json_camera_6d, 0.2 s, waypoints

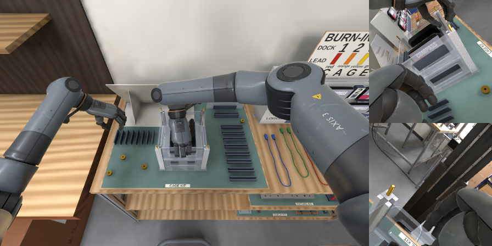R 2 99 661, 2 66 75, 13 74 -66, 19, tips 17 29 124, 25 64 125, 6 64 125, -14 64 121. L -292 17 706, 0 63 78, -98 14 -11, 33, tips 17 -22 124, 26 -71 124, 6 -71 124, -15 -71 121. Base. Head -1 52. Camera 774, 0 -62 -78
{"right": {"position": [0.002, 0.099, 0.661], "rotation": [0.991, -0.114, 0.075, 0.135, 0.743, -0.656], "gripper": 0.019, "thumb": [0.017, 0.029, 0.124], "index": [0.025, 0.064, 0.125], "middle": [0.006, 0.064, 0.125], "ring": [-0.014, 0.064, 0.121]}, "left": {"position": [-0.292, 0.017, 0.706], "rotation": [0.179, 0.767, -0.616, -0.984, 0.141, -0.111], "gripper": 0.033, "thumb": [0.017, -0.022, 0.124], "index": [0.026, -0.071, 0.124], "middle": [0.006, -0.071, 0.124], "ring": [-0.015, -0.071, 0.121]}, "base": [0.000, 0.000, 0.000], "head": [-0.011, 0.900]}

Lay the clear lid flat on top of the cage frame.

{"right": {"position": [0.002, 0.100, 0.660], "rotation": [0.991, -0.114, 0.075, 0.135, 0.743, -0.656], "gripper": 0.019, "thumb": [0.017, 0.029, 0.124], "index": [0.025, 0.065, 0.125], "middle": [0.006, 0.065, 0.125], "ring": [-0.014, 0.064, 0.121]}, "left": {"position": [-0.292, 0.018, 0.705], "rotation": [0.179, 0.767, -0.616, -0.984, 0.141, -0.111], "gripper": 0.033, "thumb": [0.017, -0.022, 0.124], "index": [0.025, -0.071, 0.124], "middle": [0.006, -0.071, 0.124], "ring": [-0.015, -0.071, 0.121]}, "base": [0.000, 0.000, 0.000], "head": [-0.011, 0.900]}
